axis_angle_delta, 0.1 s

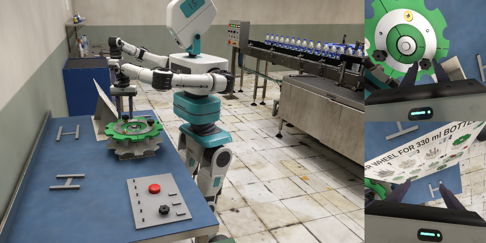R 360 -380 257, 0 0 -100, -64 -77 0, 98. L 429 -85 167, 0 0 -100, 84 -54 0, 49. Base. Camera 897 1263 699, -48 -79 -37, -86 52 1

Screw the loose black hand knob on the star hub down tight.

right position: 0.0 0.0 0.0
left position: 0.0 0.0 0.0; rotation: 0.01 0.00 1.00 2.5; gripper: 1.2
base: 0.0 0.0 0.0
